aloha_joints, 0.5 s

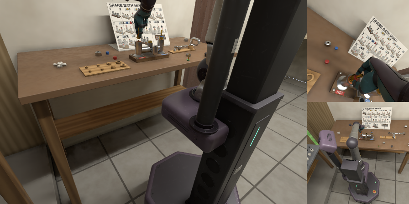R joints -5 2 4 103 -17 41 28, 521 50 977, 0 0 -100, 99 -17 0, 6, tips 15 31 124, 16 60 125, 7 45 63, -10 43 56, -22 42 51. Torso joints 511. Base. Camera -298 524 1151, 69 -50 -53, -56 -83 5
[-0.092, 0.035, 0.065, 1.796, -0.303, 0.713, 0.490, 0.06, 0.015, 0.031, 0.124, 0.016, 0.060, 0.125, 0.007, 0.045, 0.063, -0.010, 0.043, 0.056, -0.022, 0.042, 0.051, 0.511, 0.000, 0.000, 0.000]

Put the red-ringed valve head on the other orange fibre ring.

[-0.093, 0.043, 0.064, 1.816, -0.314, 0.688, 0.504, 0.00, 0.017, 0.049, 0.117, 0.019, 0.042, 0.118, 0.007, 0.044, 0.063, -0.010, 0.043, 0.056, -0.022, 0.042, 0.051, 0.511, 0.000, 0.000, 0.000]
